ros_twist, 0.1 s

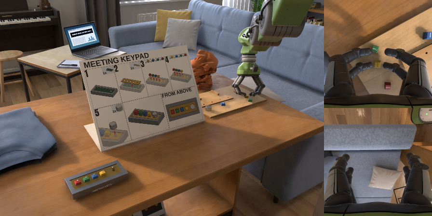R 388 -735 208, 0 0 -100, 0 100 0, 126, tips 18 -74 147, 18 74 147, -18 74 147, -18 -74 147. L 446 -115 22, -30 17 -94, 50 87 0, 25, tips 18 21 131, 18 -20 130, -18 -20 131, -18 20 131. Base. Camera -363 841 574, 75 -48 -46, -53 -85 1

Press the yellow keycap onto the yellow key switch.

right_twist: {linear: {x: 0.000, y: 0.000, z: 0.000}, angular: {x: 0.00, y: 0.00, z: 0.00}}
right_gripper: {position: 0.126}
right_thumb: {thumb_x: 0.000, thumb_y: 0.000, thumb_z: 0.000}
right_index: {index_x: 0.000, index_y: 0.000, index_z: 0.000}
right_middle: {middle_x: 0.000, middle_y: 0.000, middle_z: 0.000}
right_ring: {ring_x: 0.000, ring_y: 0.000, ring_z: 0.000}
left_twist: {linear: {x: 0.000, y: -0.001, z: -0.010}, angular: {x: 0.00, y: 0.00, z: 0.00}}
left_gripper: {position: 0.025}
left_thumb: {thumb_x: 0.000, thumb_y: 0.000, thumb_z: 0.000}
left_index: {index_x: 0.000, index_y: 0.000, index_z: 0.000}
left_middle: {middle_x: 0.000, middle_y: 0.000, middle_z: 0.000}
left_ring: {ring_x: 0.000, ring_y: 0.000, ring_z: 0.000}
cmd_vel: {linear: {x: 0.000, y: 0.000}, angular: {z: 0.00}}
